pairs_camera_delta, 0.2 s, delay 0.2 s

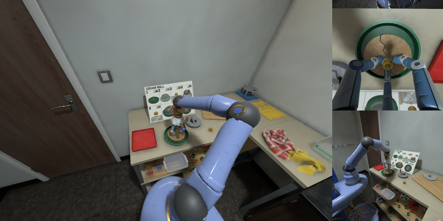R 75 146 795, 0 77 63, -97 -14 18, 29, tips 0 -22 147, 20 11 147, -20 12 147. Base. Camera 683, 0 -77 -64

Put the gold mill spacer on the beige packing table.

position x=+0 y=+0 z=+0 grip=-24 thumb thumb_x=+0 thumb_y=+9 thumb_z=-3 index index_x=-9 index_y=-5 index_z=-3 middle middle_x=+9 middle_y=-5 middle_z=-3 | base forward=+0 left=+0 turn_left=+0.0
